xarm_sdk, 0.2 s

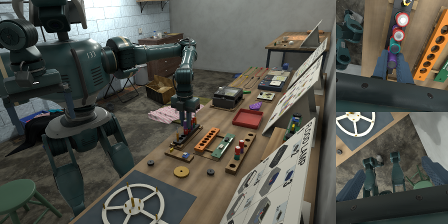R 379 -161 1082, 0 0 -100, 0 -100 0, 110. L 337 329 872, 0 0 -100, 94 34 0, 17. Base. Camera 969 -195 1328, -74 51 -44, 59 80 -6
right.set_servo_cartesian([379.4, -160.7, 1082.3, -179.9, 0.0, 0.0])
right.set_gripper_position(850)
left.set_servo_cartesian([336.7, 328.9, 871.6, -179.9, -0.1, 109.9])
left.set_gripper_position(133)
base.move(0.0, 0.0, 0.0)

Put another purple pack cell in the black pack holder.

right.set_servo_cartesian([379.5, -160.8, 1082.4, -179.9, 0.0, 0.0])
left.set_servo_cartesian([336.7, 328.9, 861.6, -180.0, -0.2, 109.9])
left.set_gripper_position(2)
base.move(-0.1, 0.1, 0.0)
